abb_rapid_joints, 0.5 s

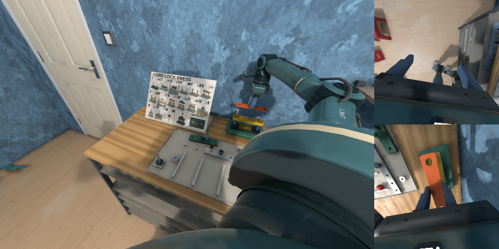R joints 35 88 -28 58 85 -95 -56, 323 -709 1002, 0 1 -100, 42 -91 0, 30. L joints 98 75 -79 129 94 -99 63, 365 300 1077, 17 3 -98, 17 -99 0, 110. Torso joints 416. Base. Head -42 38. Camera 93 -58 1357, 58 -53 -62, -67 -74 0
T_ROB_R: MoveAbsJ [34.9,88.0,-27.8,58.1,85.2,-95.1,-56.2], vmax, fine, tool0;
T_ROB_R: g_MoveTo 29.7;
T_ROB_L: MoveAbsJ [97.5,74.9,-78.7,128.6,94.3,-98.9,63.5], vmax, fine, tool0;
T_ROB_L: g_MoveTo 109.5;
Set_torso [416.4];
Set_base [0.0,0.0,0.0];
Set_head [-42.0,38.1];

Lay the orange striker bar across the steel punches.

T_ROB_R: MoveAbsJ [33.4,86.0,-28.0,55.0,84.0,-92.5,-58.6], vmax, fine, tool0;
T_ROB_R: g_MoveTo 0.0;
T_ROB_L: MoveAbsJ [97.5,74.9,-78.7,128.6,94.2,-98.9,63.4], vmax, fine, tool0;
Set_base [0.0,-0.1,0.0];
Set_head [-41.9,38.1];
